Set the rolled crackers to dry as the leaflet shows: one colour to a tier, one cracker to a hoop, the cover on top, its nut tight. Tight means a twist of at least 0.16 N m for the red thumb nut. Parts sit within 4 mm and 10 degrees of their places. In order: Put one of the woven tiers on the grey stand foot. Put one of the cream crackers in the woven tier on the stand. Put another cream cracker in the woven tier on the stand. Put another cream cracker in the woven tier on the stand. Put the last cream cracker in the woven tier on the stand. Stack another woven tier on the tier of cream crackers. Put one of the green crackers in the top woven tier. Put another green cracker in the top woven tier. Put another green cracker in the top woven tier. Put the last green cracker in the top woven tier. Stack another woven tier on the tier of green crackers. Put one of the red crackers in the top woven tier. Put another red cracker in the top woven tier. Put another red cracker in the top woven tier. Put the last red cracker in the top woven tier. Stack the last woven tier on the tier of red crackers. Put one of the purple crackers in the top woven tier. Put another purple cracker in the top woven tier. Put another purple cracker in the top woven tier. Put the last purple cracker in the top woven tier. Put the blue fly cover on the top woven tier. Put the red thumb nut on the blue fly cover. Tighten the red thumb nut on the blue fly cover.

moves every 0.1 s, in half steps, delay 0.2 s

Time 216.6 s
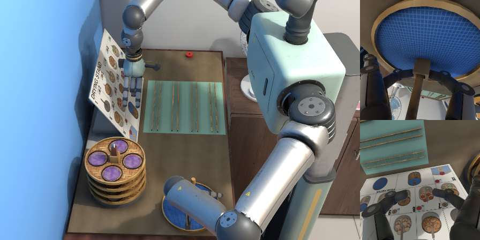C545 R466785579502600500491500400047t500467629i523602629m500531631r477603629e507686633 L518825479519585549402516510026t500525628i523407637m500481630r477405636e539724390

R555550597500480500500 L502472498i500501501m500505498
R557552595500480500500 L502466498i500506503
R557552593502480502500e585554550 L502460498
R555552595502480502500 L502454498i500501500e500474494
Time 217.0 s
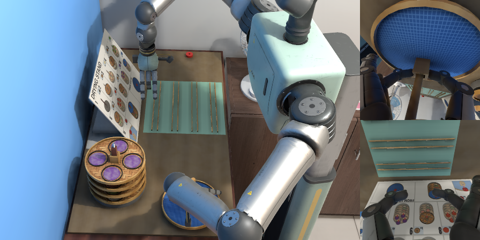C545 R477795600503600500506500400047t500467629i523602629m500531631r477603629e523695648 L518820479519585549402516510026t500524629i523409638m500481630r477411640e540722389

R555546599500480502500 L502450500e498470496
R555538601500480502500 L502450500
R555534601502480500500e585520520 L502450500e502488496
R553530603502480500500e574504512 L500448498e502476494
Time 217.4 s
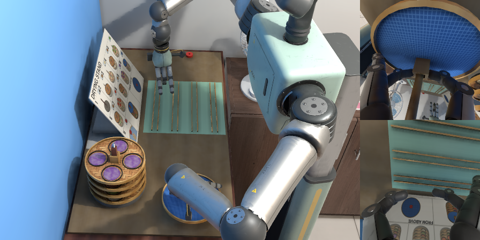C545 R488806621502600500521500402047t500467629i523602629m500531631r477603629e544705658 L518810479519585549402516510025t500524629i523416643m500481630r477412641e541717387

R549526607502480502500 L502448498e504472494
R545522607500480502500 L502450498e506472494
R543520607500480502500 L502448500e502474496
R545520609500480500500 L500448500e500476496
